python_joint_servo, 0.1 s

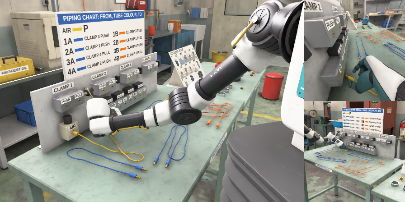R joints 20 34 51 -19 -86 157, 356 -693 40, 26 -57 -78, -91 -41 0, 14, tips 15 26 124, 16 67 125, 6 43 74, -10 40 66, -21 39 60. Torso joints 389. Base. Camera 430 251 528, -27 -88 -38, -96 29 1
arm.servo_j([0.357, 0.593, 0.898, -0.324, -1.498, 2.736])
arm.gripper.move(0.014)
arm.move_thumb(0.015, 0.026, 0.124)
arm.move_index(0.016, 0.067, 0.125)
arm.move_middle(0.006, 0.043, 0.074)
arm.move_ring(-0.010, 0.040, 0.066)
arm.move_little(-0.021, 0.039, 0.060)
torso.move(0.389)
base.move(0.000, 0.000, 0.000)

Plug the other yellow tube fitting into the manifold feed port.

arm.servo_j([0.426, 0.570, 0.796, -0.356, -1.505, 2.780])
arm.move_thumb(0.014, 0.026, 0.124)
arm.move_index(0.015, 0.068, 0.126)
